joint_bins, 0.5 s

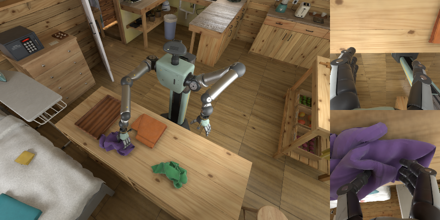R joints 96 2 -125 54 -51 9 60, 743 -53 51, 34 3 -94, 0 100 3, 66, tips 0 -43 145, 23 41 146, 0 41 146, -23 41 146. L joints 11 136 -12 130 -59 35 -140, 339 446 274, 0 0 -100, 0 -100 0, 126, tips 0 76 145, 23 -74 147, 0 -74 147, -23 -74 147. Torso joints 729. Base. Camera 1009 566 1312, -50 -34 -80, -58 81 2

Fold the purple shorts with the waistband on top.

128 128 128 128 128 128 128 112 128 133 128 128 124 128 128 124 128 128 124 128 128 128 128 128 128 128 128 255 128 128 128 128 128 128 128 128 128 128 128 128 128 128 128 128
